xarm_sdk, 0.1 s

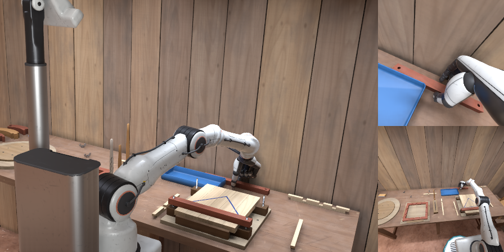R 918 -126 24, 2 25 -97, 100 -7 0, 22, tips 22 38 176, 22 102 178, 9 61 106, -14 57 94, -31 55 85. Base. Camera -826 -617 790, 88 39 -27, 41 -91 6
arm.set_servo_cartesian([917.6, -126.3, 23.5, 179.8, -14.2, 85.8])
arm.set_gripper_position(139)
arm.move_thumb(21.7, 37.9, 176.3)
arm.move_index(21.7, 101.6, 177.9)
arm.move_middle(8.9, 61.4, 105.8)
arm.move_ring(-14.3, 56.9, 93.7)
arm.move_little(-30.5, 55.4, 84.7)
base.move(0.0, 0.0, 0.0)

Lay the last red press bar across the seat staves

arm.set_servo_cartesian([918.7, -126.3, 24.2, 179.9, -14.2, 85.8])
arm.set_gripper_position(132)
arm.move_thumb(21.6, 39.8, 176.3)
arm.move_index(21.5, 104.3, 178.2)
arm.move_middle(8.9, 61.5, 105.9)
arm.move_ring(-14.4, 56.9, 93.9)
arm.move_little(-30.1, 55.4, 84.9)
base.move(0.1, 0.0, 0.0)
